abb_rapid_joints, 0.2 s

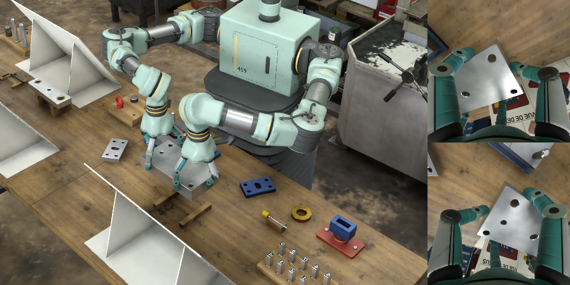R joints 99 19 -89 89 -120 115 130, 523 -59 123, 0 0 -100, 15 99 0, 86, tips 0 -28 144, 59 18 148, -60 19 148. L joints 91 22 -77 85 -138 131 96, 547 103 124, -1 1 -100, 15 99 1, 90, tips 0 32 145, 56 -20 147, -63 -24 148. Torso joints 323. Camera 1532 830 1243, -64 -44 -63, -57 82 1
T_ROB_R: MoveAbsJ [98.5,19.3,-89.1,88.6,-120.4,115.0,130.3], vmax, fine, tool0;
T_ROB_R: g_MoveTo 86.1;
T_ROB_R: Set_thumb [0.0,-28.3,143.9];
T_ROB_R: Set_index [59.1,18.0,148.0];
T_ROB_R: Set_middle [-60.1,19.2,148.3];
T_ROB_L: MoveAbsJ [91.1,22.1,-77.1,84.9,-138.4,131.2,96.2], vmax, fine, tool0;
T_ROB_L: g_MoveTo 89.7;
T_ROB_L: Set_thumb [0.0,31.6,144.5];
T_ROB_L: Set_index [56.1,-20.2,147.4];
T_ROB_L: Set_middle [-62.9,-24.2,148.1];
Set_torso [323.0];

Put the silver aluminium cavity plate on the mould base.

T_ROB_R: MoveAbsJ [99.9,22.7,-87.9,94.7,-119.7,116.4,132.6], vmax, fine, tool0;
T_ROB_R: g_MoveTo 71.6;
T_ROB_R: Set_thumb [0.0,-28.2,143.9];
T_ROB_R: Set_index [12.0,6.6,140.8];
T_ROB_R: Set_middle [-13.5,8.1,142.3];
T_ROB_L: MoveAbsJ [92.1,21.6,-75.8,88.7,-137.7,133.3,99.5], vmax, fine, tool0;
T_ROB_L: g_MoveTo 74.8;
T_ROB_L: Set_thumb [0.0,27.7,143.5];
T_ROB_L: Set_index [7.2,-9.6,137.4];
T_ROB_L: Set_middle [-12.8,-10.1,143.1];
